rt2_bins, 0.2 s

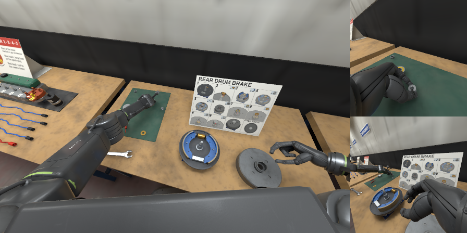R 232 -372 221, -5 77 -64, 100 7 0, 19, tips 12 23 104, 20 55 105, 6 55 105, -8 33 56, -18 33 50. L 724 124 17, 38 -39 -84, -71 -71 0, 5, tips 13 -24 105, 14 -48 106, 5 -37 57, -8 -33 51, -17 -33 46. Base. Head -3 54. Camera 123 -6 643, 58 -3 -81, -5 -100 0

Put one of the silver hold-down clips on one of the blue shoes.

0 128 128 128 128 128 128 193 128 128 128 128 128 128 128 128 128 128 128 128 128 128 128 128 128 130 128 128 128 255 129 128 128 128 128 128 128 128 127 128 128 127 128 128 127 128 128 128 128 128
